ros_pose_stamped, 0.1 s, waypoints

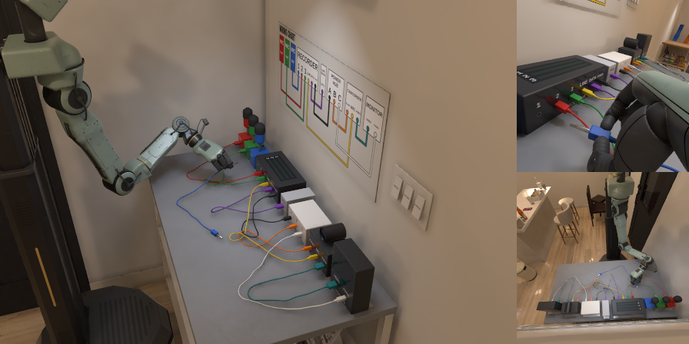R 627 120 864, 51 -7 -86, 26 -94 23, 2, tips 23 40 128, 24 69 131, 8 54 76, -13 52 67. Base. Camera 211 -1566 1894, 26 81 -52, 95 -32 -1
pose: {position: {x: 0.6270, y: 0.1200, z: 0.8640}, orientation: {x: 0.951, y: 0.159, z: 0.253, w: 0.080}}
gripper: {position: 0.0020}
thumb: {thumb_x: 0.0234, thumb_y: 0.0404, thumb_z: 0.1281}
index: {index_x: 0.0244, index_y: 0.0692, index_z: 0.1306}
middle: {middle_x: 0.0081, middle_y: 0.0539, middle_z: 0.0758}
ring: {ring_x: -0.0135, ring_y: 0.0518, ring_z: 0.0671}
base: {forward: 0.0000, left: 0.0000, turn_left: 0.000}

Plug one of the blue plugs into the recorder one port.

pose: {position: {x: 0.6466, y: 0.1188, z: 0.8550}, orientation: {x: 0.954, y: 0.120, z: 0.247, w: 0.118}}
gripper: {position: 0.0000}
thumb: {thumb_x: 0.0261, thumb_y: 0.0567, thumb_z: 0.1195}
index: {index_x: 0.0270, index_y: 0.0554, index_z: 0.1226}
middle: {middle_x: 0.0081, middle_y: 0.0536, middle_z: 0.0758}
ring: {ring_x: -0.0135, ring_y: 0.0511, ring_z: 0.0673}
base: {forward: 0.0003, left: 0.0000, turn_left: 0.001}
